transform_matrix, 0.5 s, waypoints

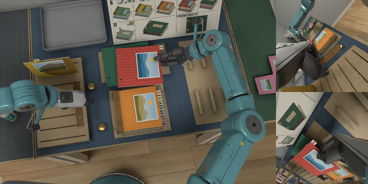R 590 -269 74, 4 99 -14, -1 -14 -99, 0, tips 16 40 123, 21 53 125, 6 53 125. L 457 21 90, 14 0 -99, -2 100 0, 9, tips 18 -30 107, 18 -62 108, 7 -45 64. Base. Camera 199 -143 979, 29 -4 -95, -14 -99 0
right matrix: 0.999 -0.014 0.041 0.590 -0.043 -0.142 0.989 -0.269 -0.008 -0.990 -0.143 0.074; gripper: 0.000; thumb: 0.016 0.040 0.123; index: 0.021 0.053 0.125; middle: 0.006 0.053 0.125
left matrix: -0.990 -0.016 0.138 0.457 -0.016 1.000 0.001 0.021 -0.138 -0.001 -0.990 0.090; gripper: 0.009; thumb: 0.018 -0.030 0.107; index: 0.018 -0.062 0.108; middle: 0.007 -0.045 0.064
base: 0.000 0.000 0.000

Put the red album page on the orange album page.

right matrix: 1.000 -0.011 0.000 0.498 -0.002 -0.131 0.991 -0.266 -0.011 -0.991 -0.131 0.080; thumb: 0.021 0.077 0.101; index: 0.018 0.027 0.109; middle: 0.005 0.038 0.116
left matrix: -0.990 -0.016 0.138 0.457 -0.016 1.000 0.002 0.021 -0.138 0.000 -0.990 0.091; gripper: 0.000; thumb: 0.018 -0.033 0.105; index: 0.018 -0.057 0.106
